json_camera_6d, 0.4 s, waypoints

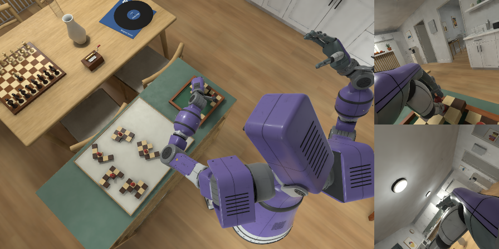R 444 -259 733, -97 10 -23, -13 -99 11, 96, tips 15 -12 123, 21 106 124, 4 106 125, -13 107 122. L 87 -221 1212, 22 -5 98, 19 98 1, 8, tips 15 -33 124, 24 -57 125, 6 -56 125, -10 -37 59. Base. Camera 1134, 2 -35 -94
{"right": {"position": [0.444, -0.259, 0.733], "rotation": [0.218, -0.133, -0.967, -0.125, -0.986, 0.108], "gripper": 0.096, "thumb": [0.015, -0.012, 0.123], "index": [0.021, 0.106, 0.124], "middle": [0.004, 0.106, 0.125], "ring": [-0.013, 0.107, 0.122]}, "left": {"position": [0.087, -0.221, 1.212], "rotation": [0.957, -0.188, -0.221, 0.195, 0.981, 0.006], "gripper": 0.008, "thumb": [0.015, -0.033, 0.124], "index": [0.024, -0.057, 0.125], "middle": [0.006, -0.056, 0.125], "ring": [-0.010, -0.037, 0.059]}, "base": [0.000, 0.000, 0.000]}

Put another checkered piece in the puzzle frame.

{"right": {"position": [0.444, -0.259, 0.733], "rotation": [0.218, -0.133, -0.967, -0.125, -0.986, 0.108], "gripper": 0.096, "thumb": [0.015, -0.012, 0.123], "index": [0.021, 0.106, 0.124], "middle": [0.004, 0.106, 0.125], "ring": [-0.013, 0.107, 0.122]}, "left": {"position": [0.086, -0.220, 1.213], "rotation": [0.957, -0.189, -0.222, 0.195, 0.981, 0.007], "gripper": 0.000, "thumb": [0.015, -0.040, 0.122], "index": [0.023, -0.054, 0.124], "middle": [0.006, -0.053, 0.124], "ring": [-0.010, -0.037, 0.058]}, "base": [0.000, 0.000, 0.000]}
